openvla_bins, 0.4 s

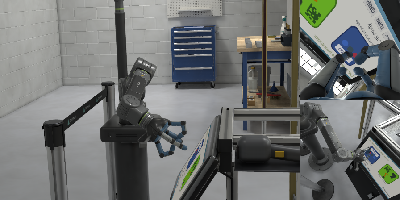R 120 168 1784, 80 56 -22, 28 -1 96, 7, tips 0 0 147, 23 0 108, 0 23 108, -23 0 108. Camera 1453, -4 -98 -20

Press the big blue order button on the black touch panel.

134 132 126 128 128 128 13 128 128 128 128 128 128 128 128 128 128 128 128
